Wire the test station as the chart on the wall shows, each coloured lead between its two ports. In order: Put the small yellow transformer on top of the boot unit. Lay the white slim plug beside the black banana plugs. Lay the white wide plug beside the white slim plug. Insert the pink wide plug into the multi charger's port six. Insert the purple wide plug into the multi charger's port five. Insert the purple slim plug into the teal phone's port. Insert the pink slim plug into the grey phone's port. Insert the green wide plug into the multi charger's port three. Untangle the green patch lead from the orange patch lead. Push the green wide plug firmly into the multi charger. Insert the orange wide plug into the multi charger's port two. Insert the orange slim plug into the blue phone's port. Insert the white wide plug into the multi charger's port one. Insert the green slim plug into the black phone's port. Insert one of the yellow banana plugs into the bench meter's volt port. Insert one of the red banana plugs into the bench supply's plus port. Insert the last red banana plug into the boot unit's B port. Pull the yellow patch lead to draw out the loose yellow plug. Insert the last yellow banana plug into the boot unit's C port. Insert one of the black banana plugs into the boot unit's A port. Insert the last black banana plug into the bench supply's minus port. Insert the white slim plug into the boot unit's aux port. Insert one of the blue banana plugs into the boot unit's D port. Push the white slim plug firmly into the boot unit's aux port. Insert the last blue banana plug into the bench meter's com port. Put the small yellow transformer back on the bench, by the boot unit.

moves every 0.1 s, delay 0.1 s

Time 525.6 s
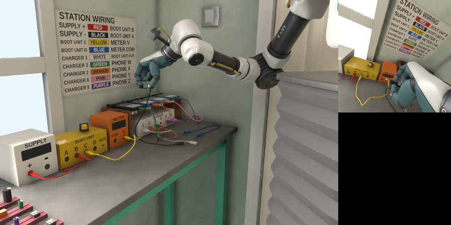C513 R477532474467594496438482577000t517535606i519556607m506545565r490542558l479541553e580519485

R479476490485517521500
R479474491485514519500
R481476493487511516500
R485480494491508512500
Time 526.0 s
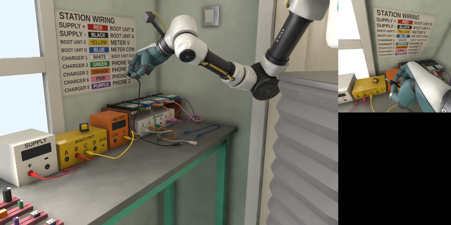C513 R468523470442580487461486591000t517535606i519556607m506545565r490542558l479541553e575527475

R491487495495505507500
R496493497
hold
hold
